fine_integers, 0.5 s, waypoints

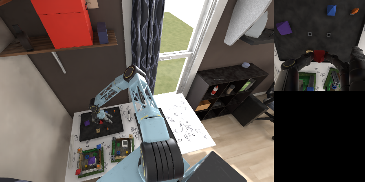R 729 39 121, 0 0 -100, -42 -91 0, 28, tips 0 -28 175, 30 108 171, 0 24 177, -30 98 175. Base. Camera 4 153 1225, 55 -43 -72, -62 -79 0
72856,3913,12107,-30673,6680,-49,2838,0,-2764,17523,3034,10772,17051,0,2403,17678,-3034,9808,17528,0,0,0

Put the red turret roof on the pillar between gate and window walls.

54094,-144,14537,-30465,7944,169,1356,0,-1684,17191,3034,10844,16957,0,610,17071,-3034,9770,17547,18,0,0
